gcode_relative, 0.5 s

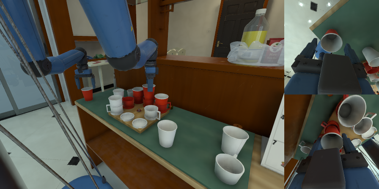R 540 0 149, 1 3 -100, -70 -71 -3, 66. L 354 412 110, 0 0 -100, 71 -70 0, 92. Base. Camera -3 -444 393, 68 63 -38, 67 -74 -2

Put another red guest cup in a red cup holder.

T1 G91 G1 X0.6 Y-0.6 Z-38.6 A0.4 B-0.4 C0.0 S65.7
T2 G91 G1 X0.4 Y0.2 Z-27.8
